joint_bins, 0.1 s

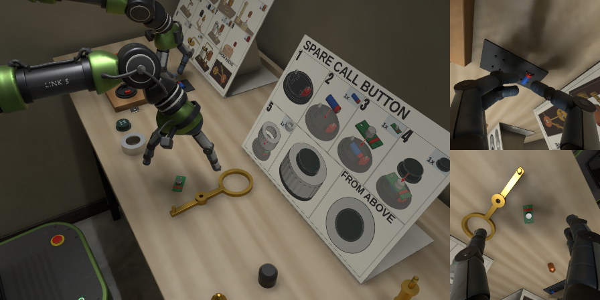R joints 12 -7 97 -21 -57 -145, 458 -336 73, -2 2 -100, -75 66 3, 126, tips 0 -75 146, 12 74 147, -12 74 147. L joints -20 24 51 -21 -41 -124, 623 15 34, 0 -24 -97, 94 32 -7, 16, tips 0 17 130, 12 -16 131, -12 -16 131. Torso joints 790. Base. Camera 202 -907 683, 39 62 -68, 84 -54 0

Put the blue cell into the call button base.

128 128 128 128 128 128 255 128 128 128 128 128 128 128 128 128 127 131 122 129 132 126 33 128 128 128 128 128 128 128 128 128 128 128 128 128
